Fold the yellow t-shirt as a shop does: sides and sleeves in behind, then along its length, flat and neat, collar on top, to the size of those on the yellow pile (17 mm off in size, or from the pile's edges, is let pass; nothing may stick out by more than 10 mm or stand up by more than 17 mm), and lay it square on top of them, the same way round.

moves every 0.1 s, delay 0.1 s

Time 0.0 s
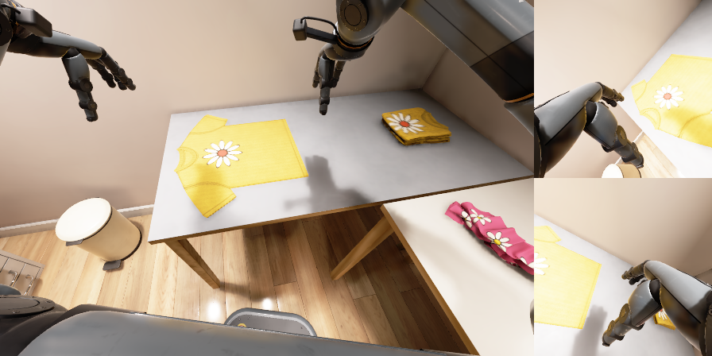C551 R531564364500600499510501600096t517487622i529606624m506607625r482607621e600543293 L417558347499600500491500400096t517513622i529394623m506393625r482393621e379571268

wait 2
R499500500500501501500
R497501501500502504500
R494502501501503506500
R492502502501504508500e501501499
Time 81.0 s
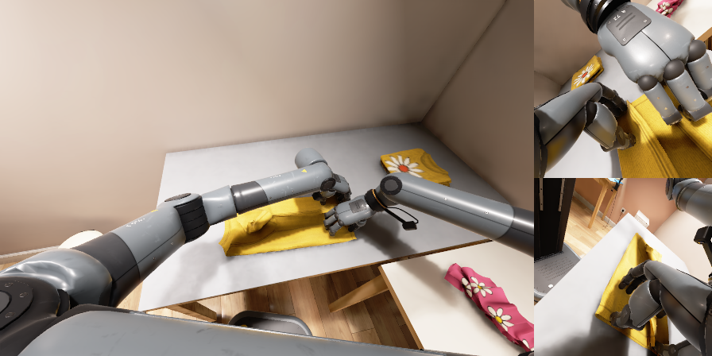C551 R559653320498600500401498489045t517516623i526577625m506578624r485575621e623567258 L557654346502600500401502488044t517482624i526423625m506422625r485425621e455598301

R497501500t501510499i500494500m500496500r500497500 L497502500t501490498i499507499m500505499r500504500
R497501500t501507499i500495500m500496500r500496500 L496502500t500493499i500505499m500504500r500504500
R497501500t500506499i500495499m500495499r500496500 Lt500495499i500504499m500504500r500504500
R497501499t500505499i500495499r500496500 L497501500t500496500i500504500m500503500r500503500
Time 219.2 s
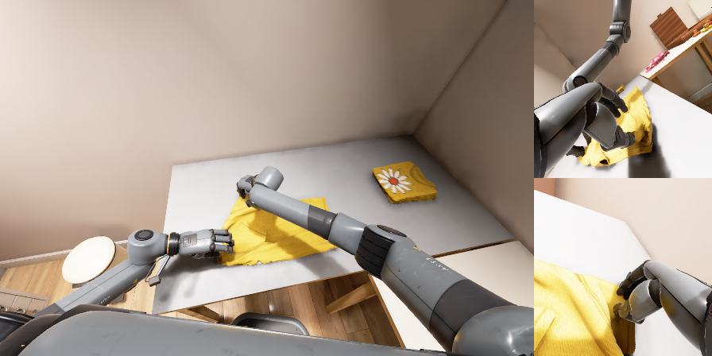C551 R478674363499600501427498569016t517531624i525563625m506563625r486563621e558604286 L466663304552585510417553484040t517481624i526425625m506425625r485425621e388597229

L515499500
L512502500
L509505500
L507508500
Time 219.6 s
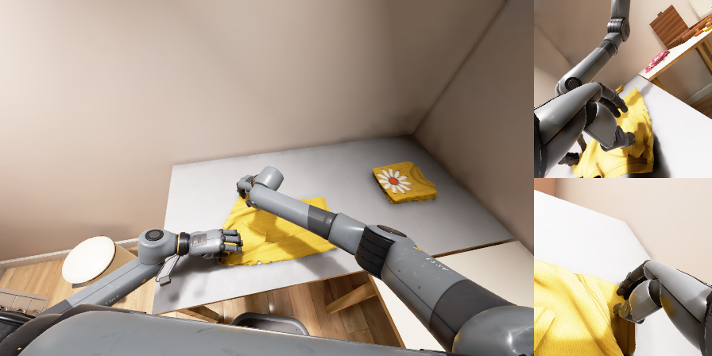C551 R478674363499600501427498569016t517531624i525563625m506563625r486563621e558604286 L472664303551585510416552483040t517481624i526425625m506425625r485425621e389598230

Rt499500500 L506511500
L505511500
L503509499
Ri500501499 L502507498
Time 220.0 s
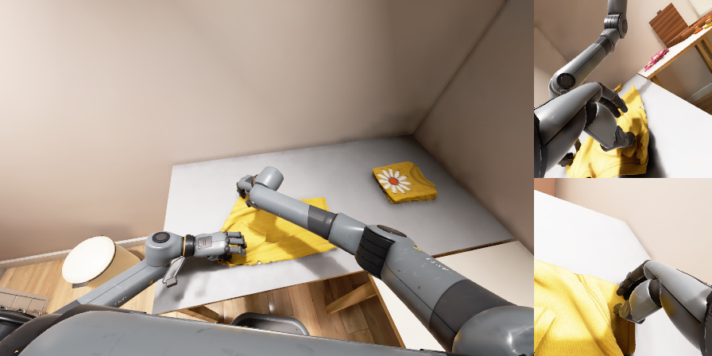C551 R478674363499600501427498569015t516531624i525563625m506563625r486563621e558604286 L474668303551585510416552483040t517481624i526425625m506425625r485425621e391601231

L501505497
L501503496
Ri500500501 L501502495
L501501494
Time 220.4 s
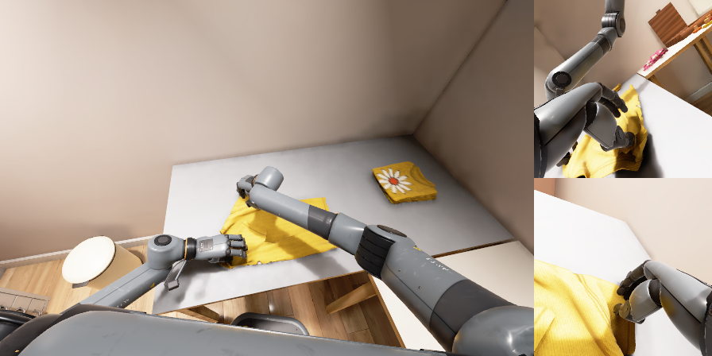C551 R478674363499600501427498569016t516531624i525563624m506563625r486563621e558604286 L475670302551585510416552483039t517481623i526425625m506425625r485425621e392602231

Rt501500500 L501501494
L501501494
L501501494
L501501494t501500500
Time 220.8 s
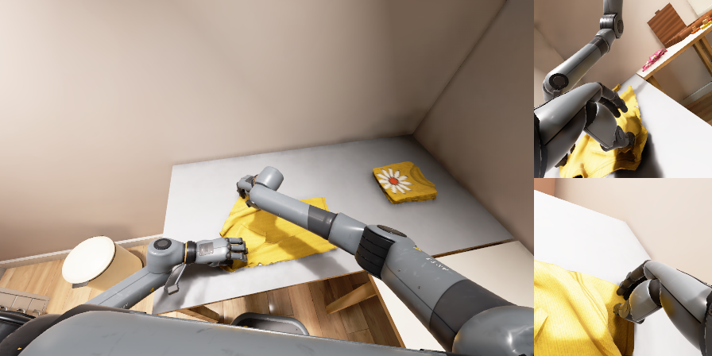C551 R478674363499600501427498569016t517531624i525563625m506563625r486563621e558604286 L475670299551585510416552483039t516481623i526425625m506425625r485425621e392602229

R500500501 L501501494
R499500501i500500499 L501501495
R499500502 L501500497t501501500e502501495
R499500503 L501500498
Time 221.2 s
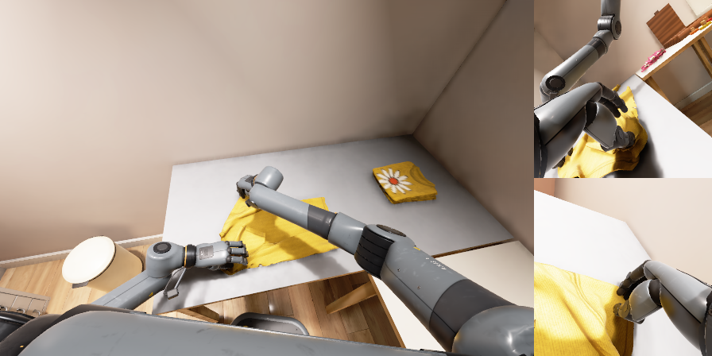C551 R478674364499600501427498569015t517531624i525562624m506563625r486563621e558604286 L475671297551585510416552483039t517480623i526425625m506425625r485425621e392601227

R499500503
R498500503t499500500i500500501 Lt500501501
R497500504
R497500504
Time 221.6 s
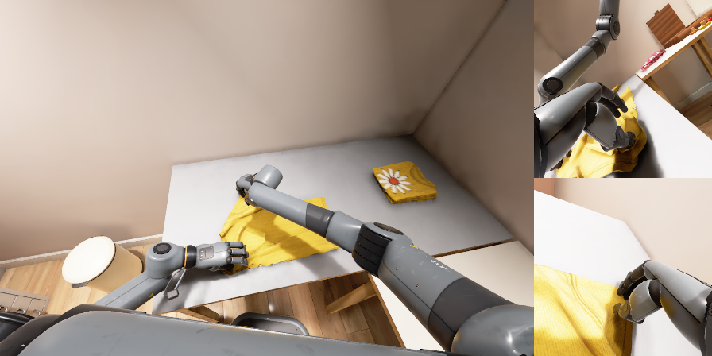C551 R477674365499600501427498569016t517531624i525563625m506563625r486563621e557603286 L476671297551585510416552483039t517481624i526425625m506425625r485425621e392602226

R498500504 Lt500501500
R498500504
R498500504
R498500503i500501500
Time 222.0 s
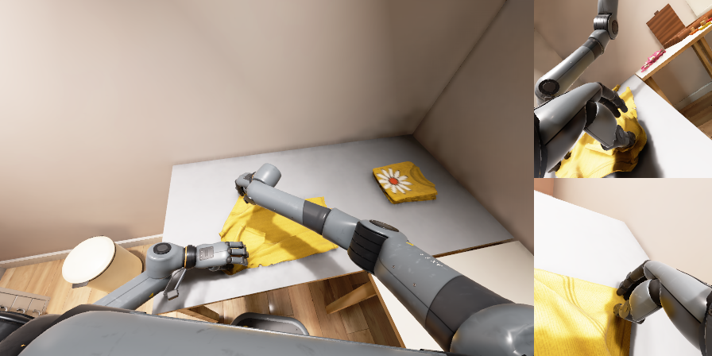C551 R476674367499600501427498569015t517531624i525562625m506563625r486563621e554602287 L476670297551585510416552483039t517481624i526425625m506425625r485425621e392601226

hold
hold
L500500499
hold
R500500501
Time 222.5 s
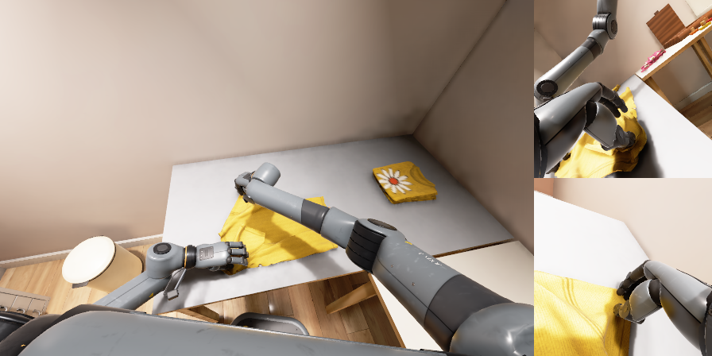C551 R476674367499600501427498569016t516531624i525563625m506563625r486563621e553601288 L476670297551585510416552483039t517481624i526425625m506425625r485425621e392601226

R498500503t501500500 Lt500501499
R497500505
R497500505
R498498504 L500499500t499501500
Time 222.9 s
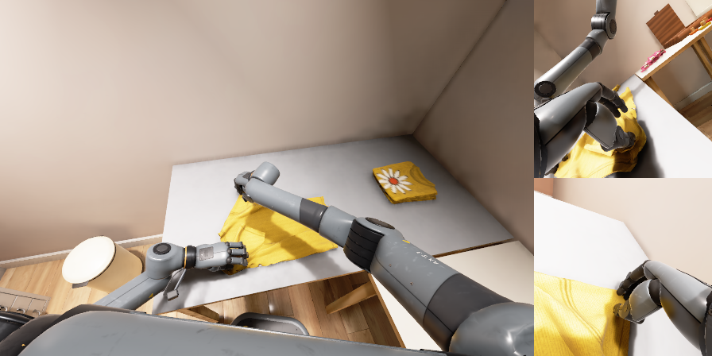C551 R475674368499600501427498569016t517530624i525563625m506563625r486563621e552601288 L476670297551585510416552483040t517481623i526425625m506425625r485425621e392601226

R499495502 L499495500t500500501
R501492500 L498491500500499501500
R501487499t499500500 L497487500
R501484499 L495484500500499502500t500499500
